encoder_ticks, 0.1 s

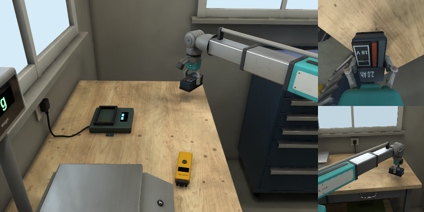R joints 52 151 143 0 -90 -101, 530 -608 91, 0 0 -100, 76 -65 0, 55. Torso joints 687. Camera 689 529 629, -1 -86 -51, -100 0 1
2637,151,143,2050,1025,894,55,687

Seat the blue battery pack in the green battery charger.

2626,154,146,2050,1025,962,45,687
